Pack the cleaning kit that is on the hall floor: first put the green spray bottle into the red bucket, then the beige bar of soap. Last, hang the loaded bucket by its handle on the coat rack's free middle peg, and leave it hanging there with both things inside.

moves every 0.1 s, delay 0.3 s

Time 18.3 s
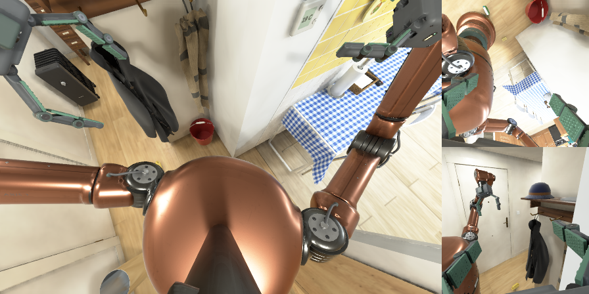C568 R559545337401507510508476597138e630620298 L444561305539590518528470591138e364563260 E515569

hold
R500501500 L500501500
R500503500e501503499 L500503500e499505507
R500507500e502507499 L500507500e498511513
R500512500e503511499 L500511500e498517517
R500516501e503515499 L500515501e498521517
R500519500e504519500 L500519501e498525517
R500523500e504523500 L500523500e499528517
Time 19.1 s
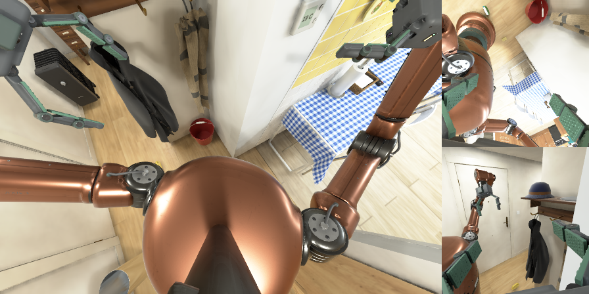C568 R559545337401507510508476597138e630620297 L444562305539590518528469591138e364563262 E515569

R501527500e504527500 L500527500e498532519
R501531501e504530499 L500531500e497536525
R501530501e504530500 L500530500e498535525
R500529500e504529501 L500529500e499533522
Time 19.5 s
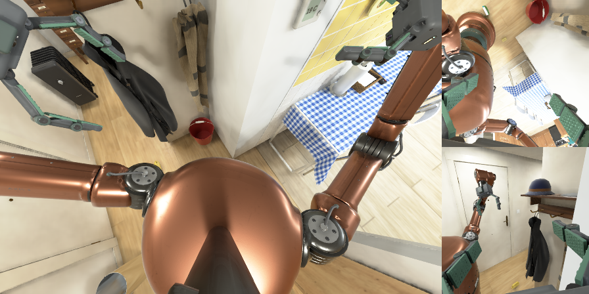C568 R558545335401507510508476597138e631619295 L444562303540590518528469591138e362564266 E515569

R500526500e504527502 L500527500e501530516
R500525500e504526503 L500526500e502528512
R500527500e504528503 L500527500e502530514
R500528500e504529503 L500528500e502530514
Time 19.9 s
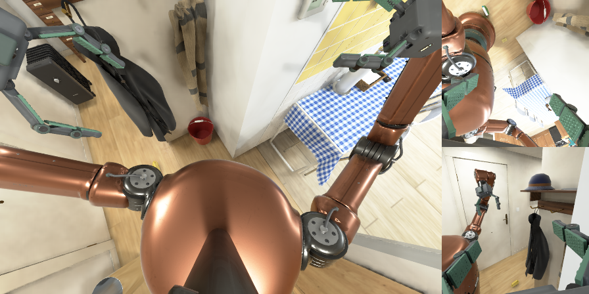C568 R557547332401507510508476597138e632622292 L443563300540590518528469591138e361569272 E515569

R500527500e504528503 L500527500e502529513
R500526500e504527503 L500527500499500500500e502529514
R500525500e504526504 L500525500e502528513
R500527500499500500500e504528504 L500527500e503529516
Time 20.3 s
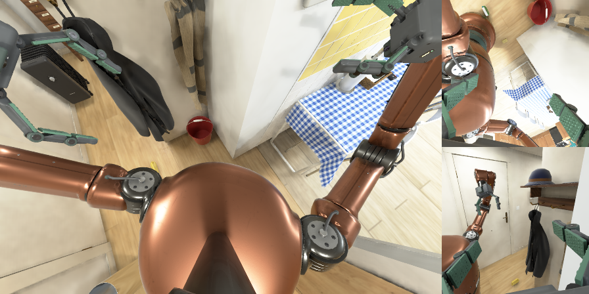C568 R556547329401507510508476597138e632622288 L442563296540590518528469591138e360570273 E515569

R500527501e504528505 L500526501e503528513
R501528500e504529504 L500528501e503530516
R501527500e504528504 L500527500e503529514
R501526500e504528504 L500527500e503528514
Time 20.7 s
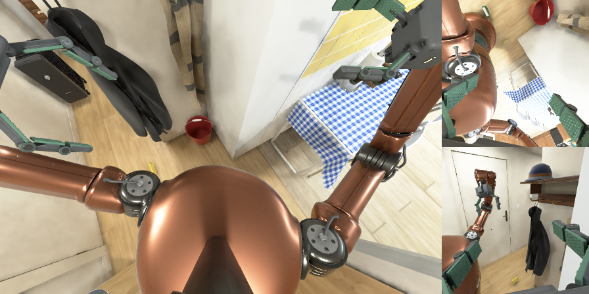C568 R555547324401507510508477597138e633622285 L441563292540590518528470591138e360571273 E515569

R500526501e504527505 L500526500e503527513
R500525501e504527505 L500525500e503527513
R500524500e504526506 L500524500e503525509
R500524500e504526506 L500524500e503525509
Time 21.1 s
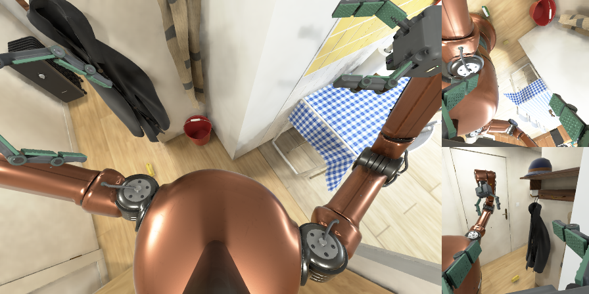C568 R554547320401507510508477597138e632622282 L440563287540590518528470591138e359571273 E515569

R500524499e505526506 L500524500e503525509
R500526499e505528505 L500526500e504527513
R500526500e505528505 L500527500e503527511
R500526501e505528505 L500526500e503526509
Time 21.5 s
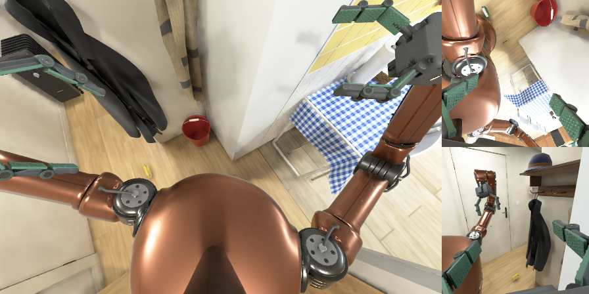C568 R552547314401507510508477597138e632623278 L438563281540590518528470591138e358573271 E515569

R500525500e505527506 L500525500e502525505
R500524500e505526507 L500524500e502524502
R500526500e505527507 L500526500e502525502
R500527500e506528506 L500527500e501526503
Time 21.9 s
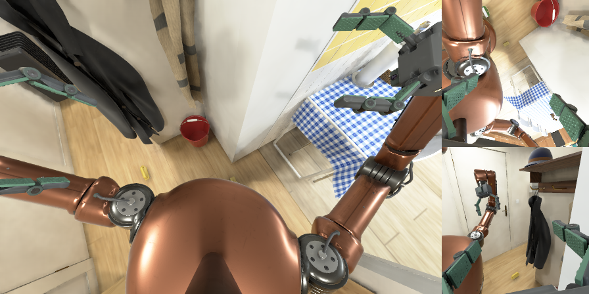C568 R551546308401507510508477597138e632622273 L436562275540590518528470591138e357572268 E515569

R500526499e506528506 L500526500e501526500
R500525500e506527507 L500525499e501525494
R500526499e506528508 L500526499e500526491
R500526499e506528508 L499527499e500527488
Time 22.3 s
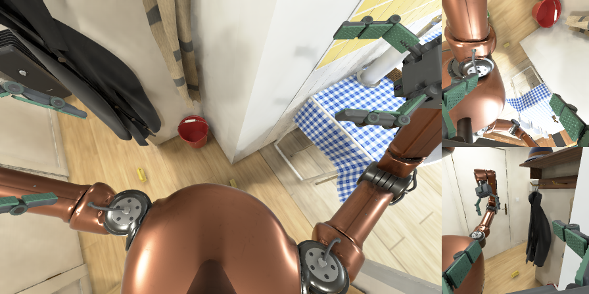C568 R549546301401507510508477597138e632621268 L435562269540590518528470591138e356571263 E515569

R500526499e506528508 L499527500e500527487
R500526499e506527508 L499526499e501526485
R500526499e506527507 L500526499e501526484
R500524499e506526507 L500525499e502526484
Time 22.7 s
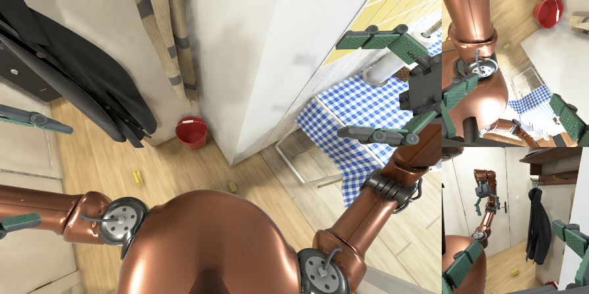C568 R547545293401507510508477597138e632620262 L432561260540590518528470591138e354570252 E515569

R500524499e506525507 L500525499e503526483
R500524498e506526508 L499525499e504526480
R500524499e506525508 L500524498e505526478
R500521498e506522509 L500522498e507524477
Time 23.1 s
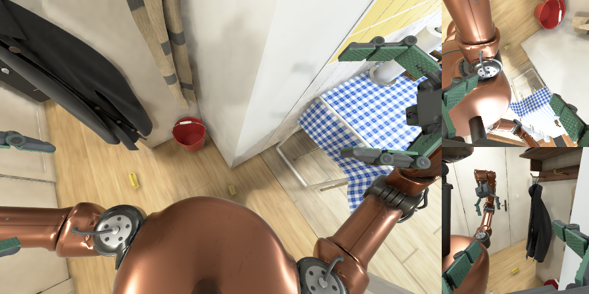C568 R544543283401507510508477597138e632620256 L430559251540590518528470591138e352570237 E515569

R499517498e506517508 L500517498e508521478
R499512497e505513506 L499513498e507516480
R499507497501499500500e504508503 L499509498e505511484
Re502504501 L499505497501500500500e503506489
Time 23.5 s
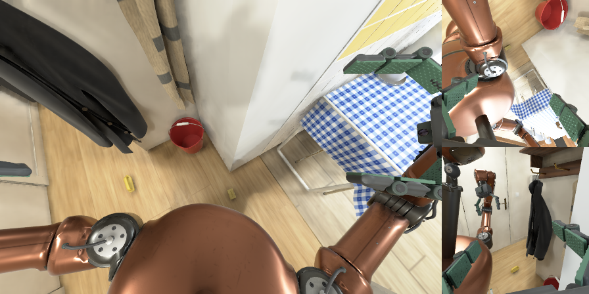C568 R542540274401507510508477597138e632617250 L428557242540590518528470591138e351569220 E515569

R500502498501500500500
hold
R500501500
hold
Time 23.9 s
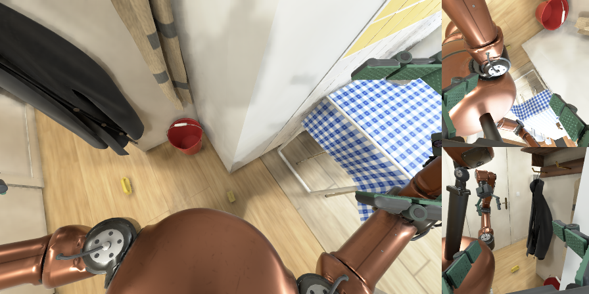C568 R541538270401507510508476597138e632615248 L426555238540590518528469591138e352568213 E515569

hold
R500503501 L500502501
R501510503e502510502 L501508503499500501500e503507496
R501519504499500500500e505519504 L501518504e508516485
R502529505e507527505 L502527506e512525477
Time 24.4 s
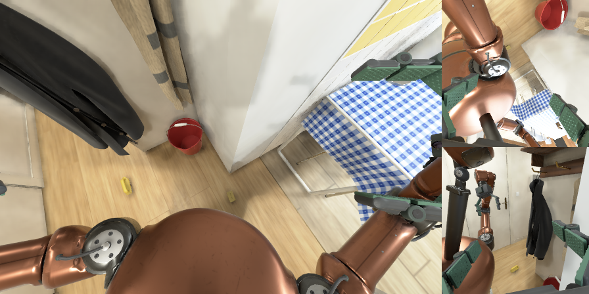C568 R541538270401507510508476597138e633615247 L426555238540590518528469591138e352568213 E515569

R502533503e508531505 L504533512498500500500e510529487
R500530499e508530505 L505533516496500501500e508526502
R499528498e508528506 L506532520495500501500e506523514
R499523498e508522507 L505527519496500501500e507520516
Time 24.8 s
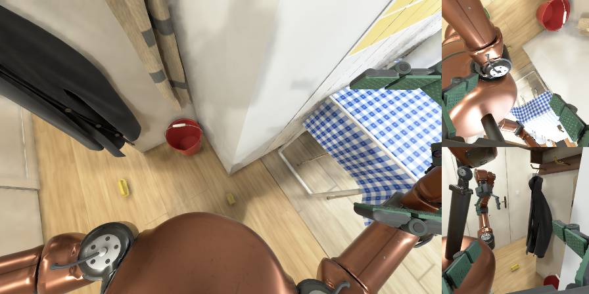C568 R540539265401507510508477597138e633615242 L425555233539590517528471591138e353567201 E515569

R499514495501499500500e507513506 L504518512497500501500e507516512
R499504494e504505504
hold
hold
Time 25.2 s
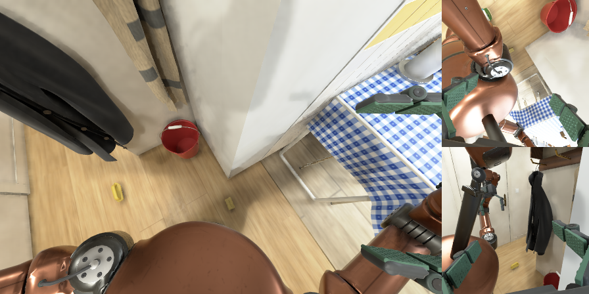C568 R537537256401507510508477597138e632612234 L425554230538592513528475593138e352563196 E515569

hold
hold
hold
L506503509498498499460e496500518
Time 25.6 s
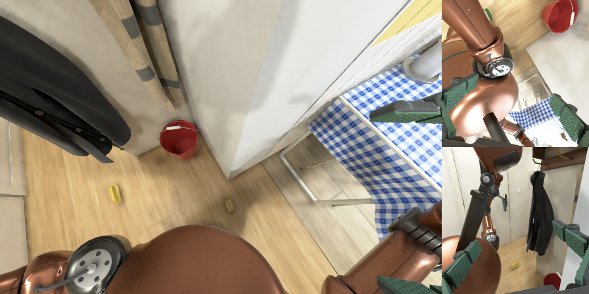C568 R536534252401507510508476597138e633610233 L424552229538592512529476593138e353562195 E515569

L514507520496496498460e493498537
L524513535492494497460e491497559
L532517544490493496460e494496561
L536522549489491495460
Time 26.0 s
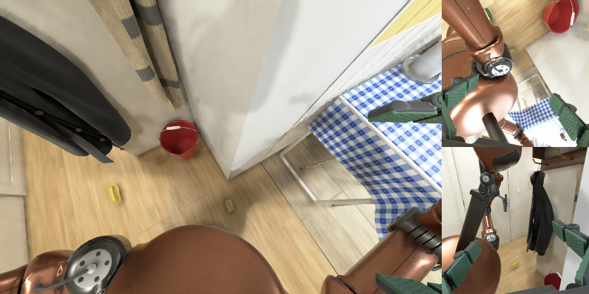C568 R536534252401507510508476597138e633610234 L425553230538592512527477593134e353562196 E515569

L537526551488490495460
L536530550488489495460
L535534549489489494460e504494524
L534538547489489494465e503497523
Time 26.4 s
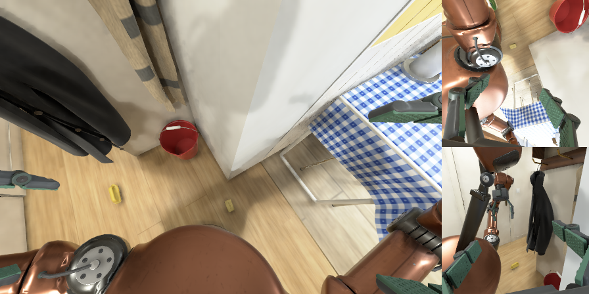C568 R536534252401507510508476597138e633610233 L437560247541591503517489598096e351559217 E515569

L533541546489488494500e503498523
L532544544489487494500e503500525
L530547543489487494500e502502525
L529549541490486493500
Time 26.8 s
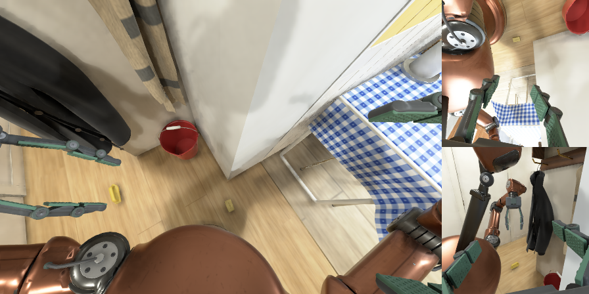C568 R536534252401507510508476597138e633610233 L447570261546589497506501600064e352557224 E515569

L527550539490485493500
L525552539490484493500
L523553538491483494500
L521555538491483494500
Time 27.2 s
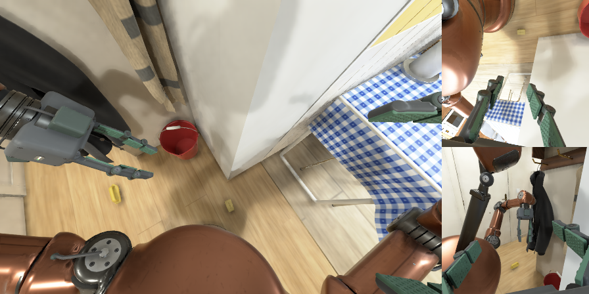C568 R536534252401507510508476597138e633610233 L458589277553584492489516598052e353558236 E515569

L518556537492482494500
L515558537493481494500
L512558536494480494500
L508558534494480495500
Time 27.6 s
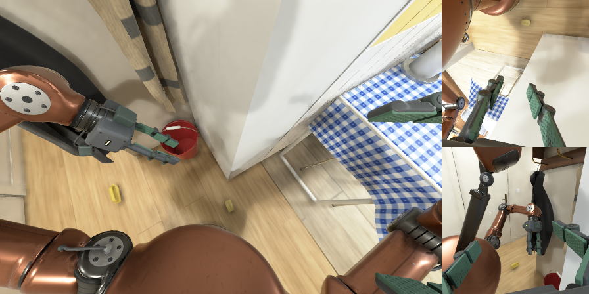C568 R536534252401507510508476597138e633610233 L466607290560579493473529592052e353564246 E515569

L505555531495481495500
L502546525496484496500
L501534518498488497500
L500519511499493499500
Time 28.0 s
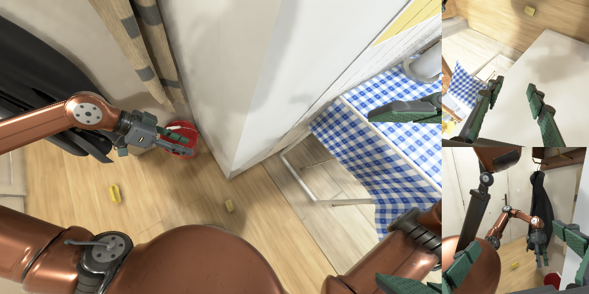C568 R536534252401507510508476597138e633610233 L469624300566576499458537582052e353568251 E515569

L499509505
hold
hold
hold
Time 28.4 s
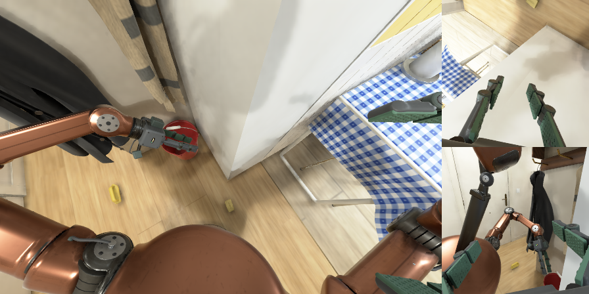C568 R536534252401507510508476597138e633610233 L469635306568573506449542575052e352574255 E515569

hold
L501500500
L502501501499498499500
L504505503497496497500
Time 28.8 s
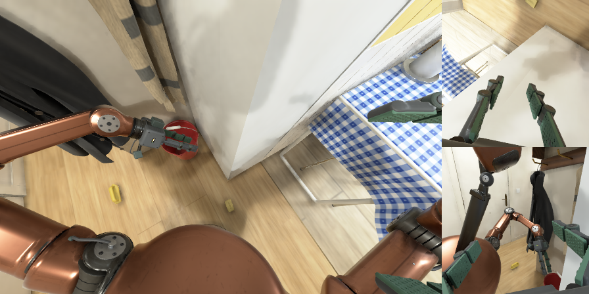C568 R536534253401507510508476597138e633610233 L469636306568573506448541575052e352573254 E515569

L507509505494493494500
L509514507491489492500
L511518510489485490500
L510523513486481488500
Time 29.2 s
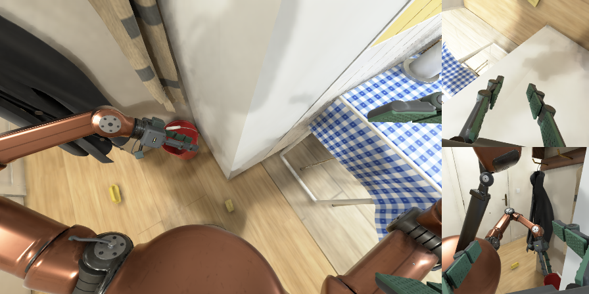C568 R536534253401507510508476597138e633610233 L470637307569572506447544573052e352574255 E515569

L509528517484477486500e497525507
L504534520482473486500e495530505
L499540522480470486500e492535502
L491545524479466486500e493537498
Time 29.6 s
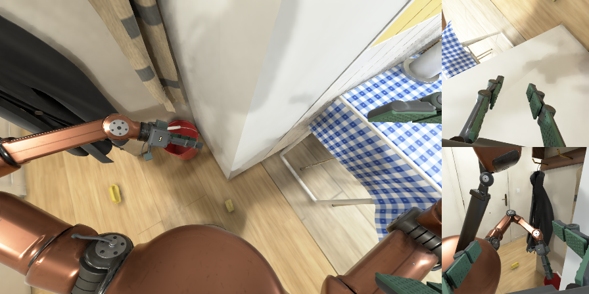C568 R536534253401507510508476597138e633610233 L474644311577563511442562552052e352581258 E515569

L483551524478464486500
L474556522478462488500
L465560519478461490500
L457563514478460492500
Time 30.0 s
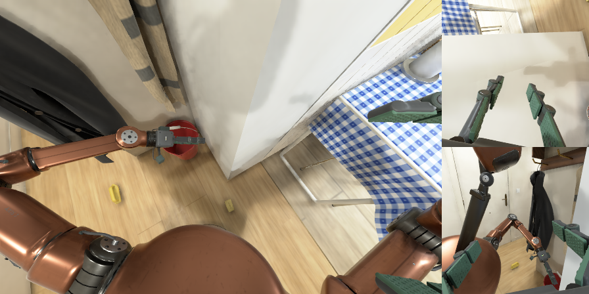C568 R536534252401507510508476597138e633610233 L473656318580555523441578518052e350590259 E515569

L451565508479461494500
L447563502481463496500
L447559496483466497500
L449553492485469499500
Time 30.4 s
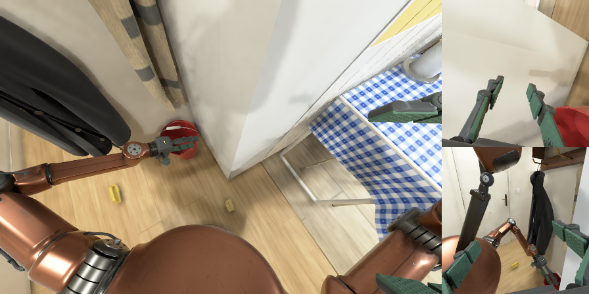C568 R536534252401507510508476597138e633610233 L459679324570555546456583467052e345606252 E515569

L454545489487473500500
L461536489490479501500
L471526490493485501500
L481516493496491501500
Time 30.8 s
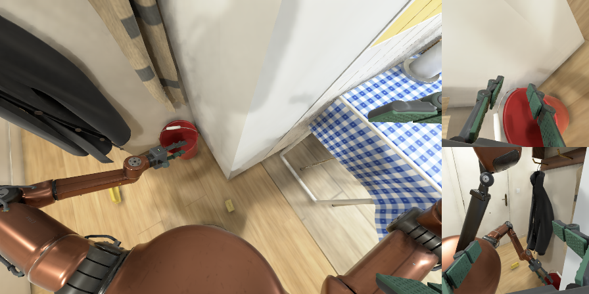C568 R536534252401507510508476597138e633610233 L442698322552563557476576439052e343613244 E515569

hold
hold
hold
hold
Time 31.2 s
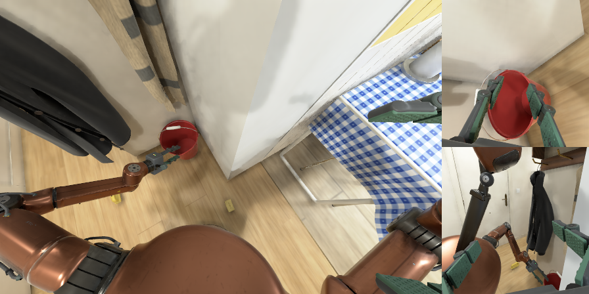C568 R536534252401507510508476597138e633610233 L434705320544567560484571432052e342615241 E515569

hold
L500499501500499500500
L497499510502495501500
L493498521505490502500
L489497531507485503500
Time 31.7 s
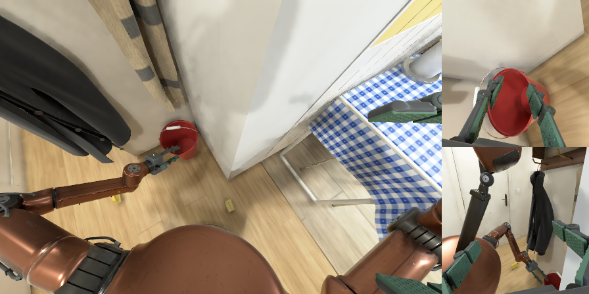C568 R536534252401507510508476597138e633610233 L434705320544567560484571432052e341615241 E515569

L487496537509482504500
L487496539510480504500
L486496540510479504500
L486496540510479504500
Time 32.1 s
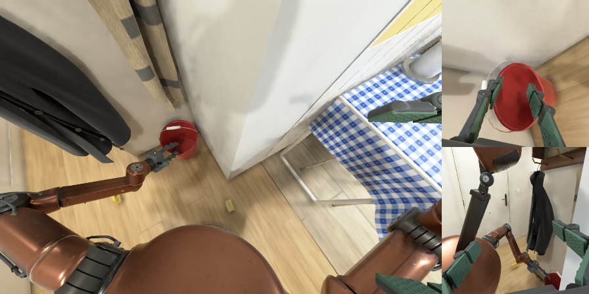C568 R536534252401507510508476597138e633610233 L431704329532564570492575435052e343621242 E515569

L486496541510480504500
L488499540509482504500
L489503540507485503500
L492508536505489502500
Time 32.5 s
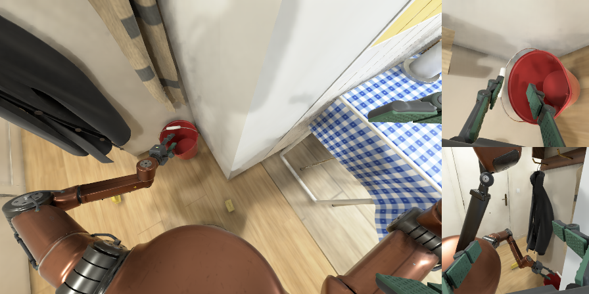C568 R536534252401507510508476597138e633610233 L426703342511556582503582443052e348637245 E515569

L495512533
L498516530502497501500
L499517529e515513513
L499517526
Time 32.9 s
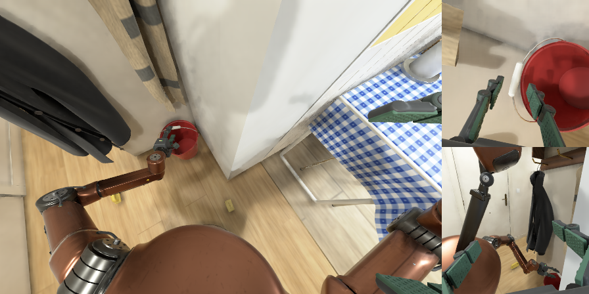C568 R536534252401507510508476597138e633610233 L423705354498551586508586449052e354647248 E515569

L499514521
L499509513
hold
hold
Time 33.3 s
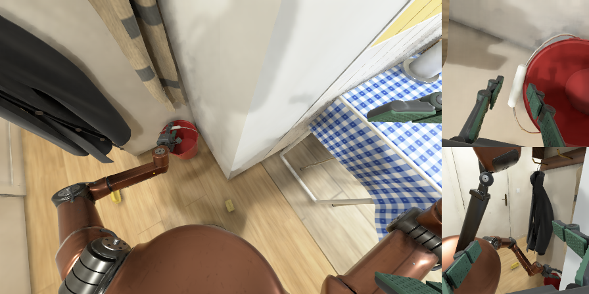C568 R537535253401507510508476597138e633611233 L422711365496550587508587451052e360654253 E515569

hold
hold
L500499500500500500460
L500499500500500500460
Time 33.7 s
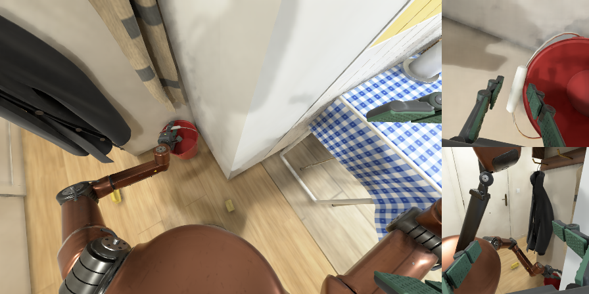C568 R537535253401507510508476597138e633611233 L422713366497550587508587451052e361654254 E515569

L500499500500500500460
L500500500500500500460
L500500500500500500462
hold
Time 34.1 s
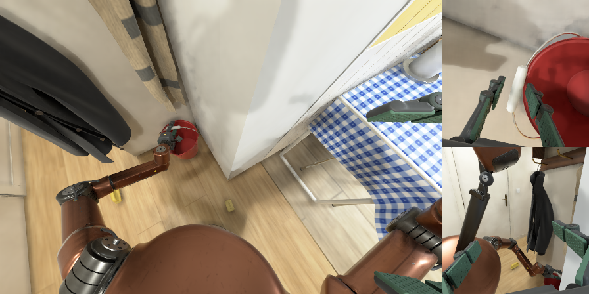C568 R537535253401507510508476597138e633611233 L422713366497550587508587451042e361654254 E515569

hold
hold
L500497499
L501491495500498500500
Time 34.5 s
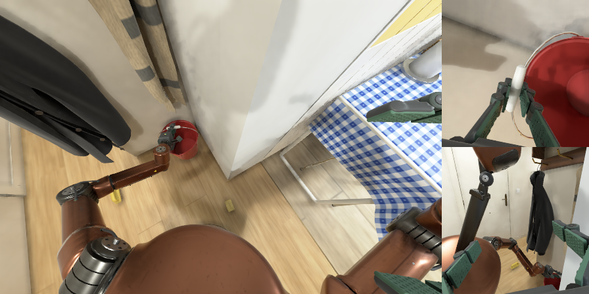C568 R537535253401507510508476597138e633611233 L422713366497550586508586450019e361654254 E515569

L503485489500496500500
L508484475500491500500
L512489462501486500500
L515493451501482500500
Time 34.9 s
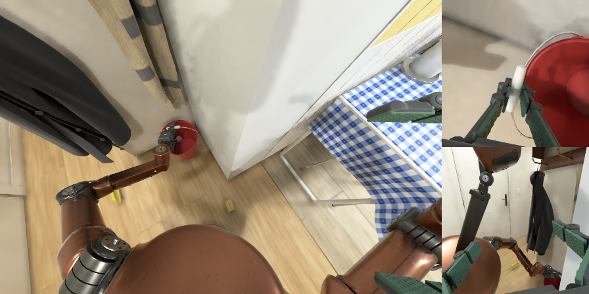C568 R537535253401507510508476597138e633611233 L422712365496550586508586450018e361654254 E515569

L516495447501481500500e525539488
L516495446500480499500e530540489
L516495447500480499500e534541490
L516495447500480500500e540542489
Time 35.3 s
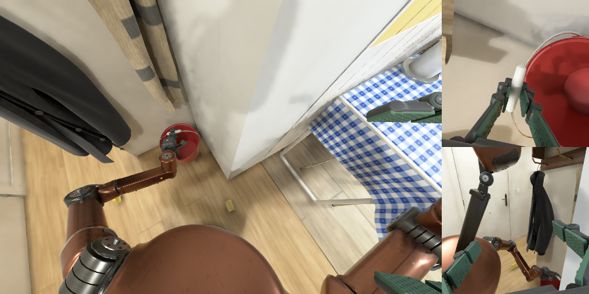C568 R537535253401507509508476597138e633611233 L427708351480550584517587453019e366663250 E515569

L516495447500480500500e544541486
L517496447500480500500e551545477
L517496447501480500500e556546467
L515499453500483500500e554542462
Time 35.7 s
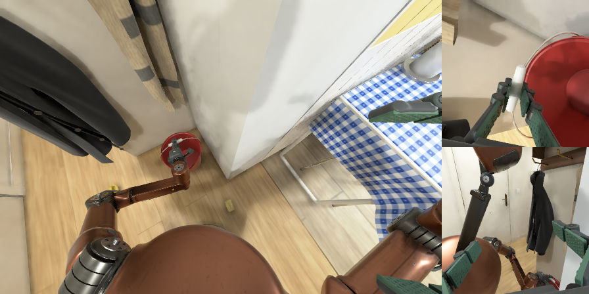C568 R536534252401507509508476597138e633610233 L431707335464550579526586457019e374672247 E515569

L512502460500487500500e545533461
L509507469500492500500e533523463
L507512476e523516464
L504514485e514510470
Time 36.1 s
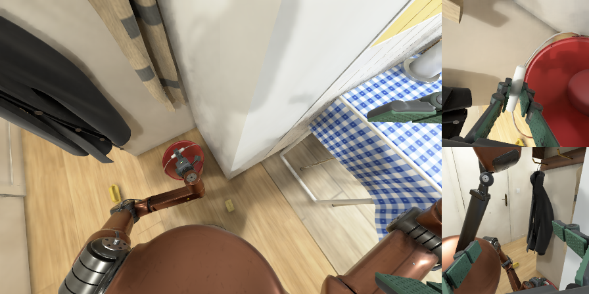C568 R536534253401507509508476597138e633610233 L437706318448550569534587464019e391687239 E515569

L503513491e509506477
Le505504487
L501503499
R499500499
